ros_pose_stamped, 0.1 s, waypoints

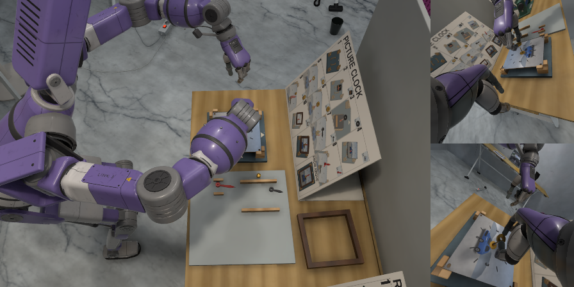R 586 -37 75, 0 0 -100, 26 97 0, 8, tips 18 31 107, 18 62 108, 6 44 63, -10 42 56. L 616 151 77, 0 0 -100, -49 87 0, 16, tips 15 -25 125, 15 -68 125, 6 -43 74, -10 -41 66. Base. Camera 441 -651 1043, 6 50 -86, 98 -18 -4
right_pose: {position: {x: 0.5864, y: -0.0374, z: 0.0750}, orientation: {x: 0.129, y: 0.992, z: 0.001, w: 0.002}}
right_gripper: {position: 0.0077}
right_thumb: {thumb_x: 0.0177, thumb_y: 0.0305, thumb_z: 0.1067}
right_index: {index_x: 0.0178, index_y: 0.0620, index_z: 0.1077}
right_middle: {middle_x: 0.0065, middle_y: 0.0444, middle_z: 0.0627}
right_ring: {ring_x: -0.0100, ring_y: 0.0425, ring_z: 0.0561}
left_pose: {position: {x: 0.6164, y: 0.1510, z: 0.0769}, orientation: {x: 0.255, y: -0.967, z: 0.003, w: 0.000}}
left_gripper: {position: 0.0157}
left_thumb: {thumb_x: 0.0150, thumb_y: -0.0252, thumb_z: 0.1245}
left_index: {index_x: 0.0147, index_y: -0.0683, index_z: 0.1254}
left_middle: {middle_x: 0.0059, middle_y: -0.0434, middle_z: 0.0744}
left_ring: {ring_x: -0.0097, ring_y: -0.0407, ring_z: 0.0660}
base: {forward: 0.0000, left: 0.0000, turn_left: 0.000}

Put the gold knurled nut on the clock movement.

right_pose: {position: {x: 0.5862, y: -0.0376, z: 0.0708}, orientation: {x: 0.126, y: 0.992, z: 0.002, w: -0.001}}
right_gripper: {position: 0.0000}
right_thumb: {thumb_x: 0.0184, thumb_y: 0.0357, thumb_z: 0.1039}
right_index: {index_x: 0.0189, index_y: 0.0562, index_z: 0.1050}
right_middle: {middle_x: 0.0065, middle_y: 0.0444, middle_z: 0.0626}
right_ring: {ring_x: -0.0099, ring_y: 0.0417, ring_z: 0.0564}
left_pose: {position: {x: 0.6157, y: 0.1512, z: 0.0773}, orientation: {x: 0.255, y: -0.967, z: 0.003, w: 0.000}}
left_gripper: {position: 0.0145}
left_thumb: {thumb_x: 0.0153, thumb_y: -0.0259, thumb_z: 0.1246}
left_index: {index_x: 0.0144, index_y: -0.0680, index_z: 0.1253}
left_middle: {middle_x: 0.0058, middle_y: -0.0436, middle_z: 0.0747}
left_ring: {ring_x: -0.0097, ring_y: -0.0407, ring_z: 0.0652}
base: {forward: -0.0003, left: 0.0006, turn_left: 0.000}
